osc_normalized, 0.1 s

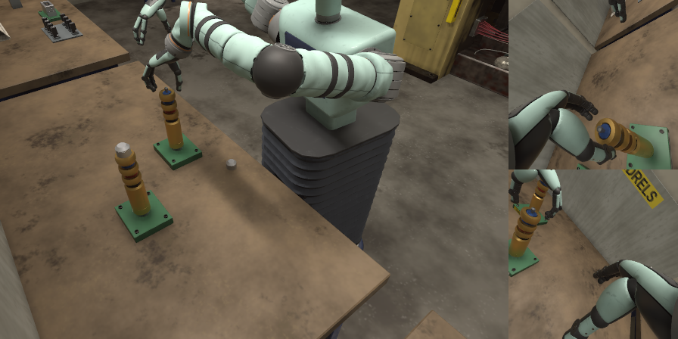R 424 -320 268, -1 0 -100, 98 20 0, 81, tips 13 -10 103, 18 89 104, 3 89 105. L 477 -100 228, 0 0 -100, -83 56 0, 52, tips 13 -7 105, 20 -72 105, 6 -71 105. Base. Camera 692 733 705, -37 -63 -68, -87 50 0

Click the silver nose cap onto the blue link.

[0.000, 0.000, 0.000, 0.000, 0.000, 0.000, -1.00, 0.000, 0.000, 0.000, 0.000, 0.000, 0.000, 0.000, 0.000, 0.000, -0.036, 0.043, 0.084, -0.006, -0.009, -0.015, -0.28, 0.000, 0.000, 0.000, 0.000, 0.000, 0.000, 0.000, 0.000, 0.000, 0.000, 0.000, 0.000]
